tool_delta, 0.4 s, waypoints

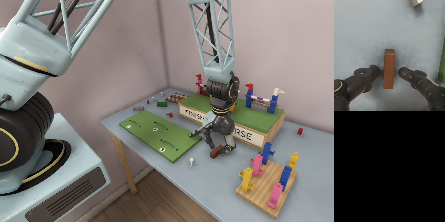R 152 505 534, -3 100 3, -62 -4 79, 30, tips 0 -28 176, 30 122 159, 0 26 178, -30 122 159. Base. Camera 544, -6 50 87, 99 12 0

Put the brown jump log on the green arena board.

R500500507500500500485t500508500i500502498m500491500r500502498 B500500500
